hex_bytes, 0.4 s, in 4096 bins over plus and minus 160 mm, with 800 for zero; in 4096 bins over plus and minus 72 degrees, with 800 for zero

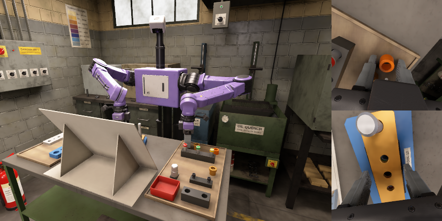R -227 384 814, 0 100 0, 8 0 100, 63. L 107 423 784, 0 100 0, 7 0 100, 40. Base. Camera 453, 0 30 95, 100 1 0

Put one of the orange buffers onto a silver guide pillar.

BCA7DB75E8028006AE54A7FF80080B7FD7FE80EFFF800800800
